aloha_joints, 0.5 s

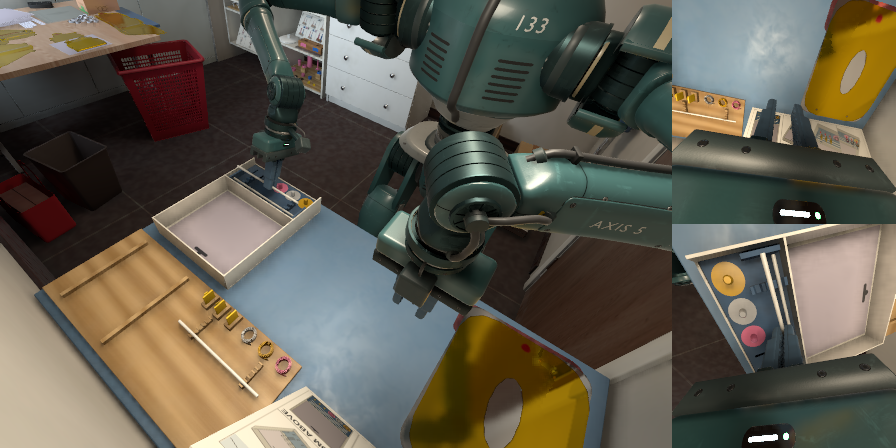R joints 81 81 -115 137 -135 61 -21, 327 -298 857, 31 1 -95, 95 0 31, 4. L joints 93 30 -90 87 96 -95 58, 487 123 1008, -9 1 -100, -1 100 1, 22. Torso joints 416. Base. Camera 728 145 1371, -57 -36 -74, -60 80 8
[1.620, 0.516, -1.566, 1.523, 1.684, -1.655, 1.018, 0.20, 1.409, 1.411, -2.001, 2.384, -2.351, 1.061, -0.365, 0.03, 0.416, 0.000, 0.000, 0.000]

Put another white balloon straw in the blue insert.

[1.620, 0.516, -1.567, 1.523, 1.683, -1.655, 1.018, 0.20, 1.391, 1.403, -2.009, 2.368, -2.373, 1.044, -0.356, 0.04, 0.416, 0.000, 0.000, 0.000]
